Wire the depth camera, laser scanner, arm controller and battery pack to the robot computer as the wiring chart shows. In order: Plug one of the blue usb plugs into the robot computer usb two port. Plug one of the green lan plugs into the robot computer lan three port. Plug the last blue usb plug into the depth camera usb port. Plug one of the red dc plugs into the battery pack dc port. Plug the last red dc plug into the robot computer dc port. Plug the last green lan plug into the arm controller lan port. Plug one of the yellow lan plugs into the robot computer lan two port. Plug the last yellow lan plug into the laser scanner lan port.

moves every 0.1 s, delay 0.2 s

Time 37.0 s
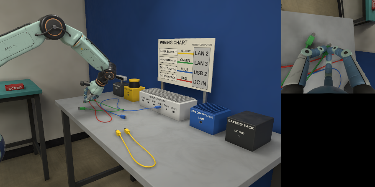C514 R421581548438571535512464593006t500487646i504502644m488509647e405484483

R500495500t500507497
hold
hold
hold
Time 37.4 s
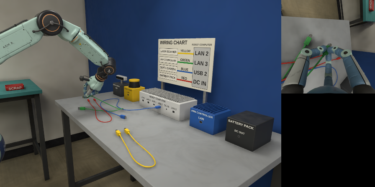C514 R421575548439571535512464593007t500487647i505503645m487509647e403481482

hold
Rt500508496i501500500m506490495 B501500500
B508497500
B522492500
B536486501
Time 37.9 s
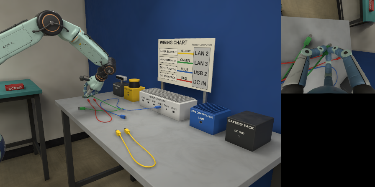C514 R421575548438571535512464593007t500487647i505503645m487509647e403481482

B546482501
B550481501
Rt500505498i499499499m504495498 B548482501
B540485500
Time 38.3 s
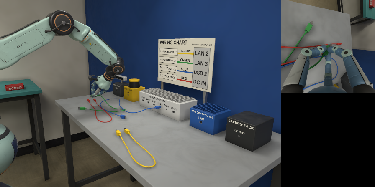C514 R435575552438571535511464593008t500487647i506503645m487508647e418481486

Rm505495497 B528490500
B513495500
hold
Rt500506497m505493497
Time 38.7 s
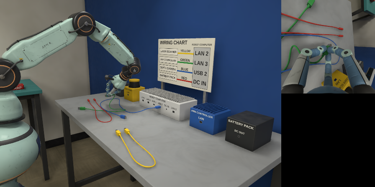C514 R454576557438570535511465593008t500487647i505503644m486509647e436481491

Ri498500499m506493496
Rt500508497i497499499m507492496
hold
Rt500507496
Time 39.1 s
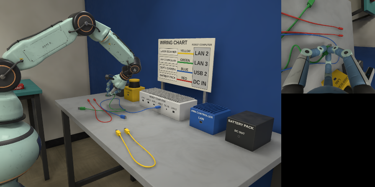C514 R453575557438571535511464593007t500487647i505503644m487509647e436481491

hold
hold
hold
R502498498499504502500
